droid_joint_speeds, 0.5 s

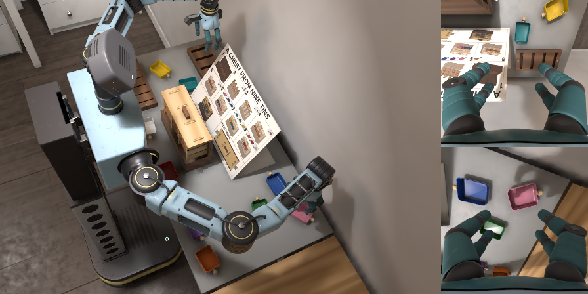R joints 90 58 -90 77 91 -87 91, 548 -373 137, 3 3 -100, 31 -95 -2, 70, tips 19 -43 131, 19 43 131, -19 43 131, -19 -44 131. L joints 104 55 -81 96 100 -109 -47, 473 271 290, 0 0 -100, 0 100 0, 70, tips 19 43 131, 19 -43 131, -19 -43 131, -19 44 131. Torso joints 652. Base. Camera -11 -699 1352, 27 43 -86, 91 -41 8

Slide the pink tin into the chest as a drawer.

[-0.13, -0.14, 0.00, -0.36, 0.00, 0.14, 0.97, 0.37, 0.000, 0.000, 0.000, 0.000, 0.000, 0.000, 0.000, 0.000, 0.000, 0.000, 0.000, 0.000, 0.00, 0.00, 0.00, 0.00, 0.00, 0.00, 0.00, 0.37, 0.000, 0.000, 0.000, 0.000, 0.000, 0.000, 0.000, 0.000, 0.000, 0.000, 0.000, 0.000, 0.001, 0.000, 0.000, 0.000]
